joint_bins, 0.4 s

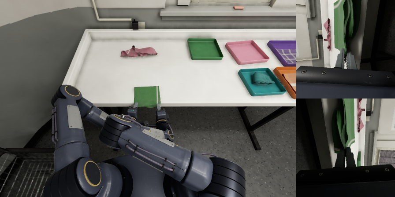R joints -63 106 -38 119 39 -72 -50, 480 -59 11, 97 10 -24, 24 3 97, 3. L joints 25 87 22 120 -15 -89 -141, 490 75 8, 94 -15 -29, -29 5 -96, 5. Torso joints 596. Base. Head 0 56. Camera 43 1 748, 56 0 -83, 0 -100 0

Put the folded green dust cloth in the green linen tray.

128 128 128 128 128 128 128 4 127 124 130 135 131 124 127 5 128 128 128 128 128 128
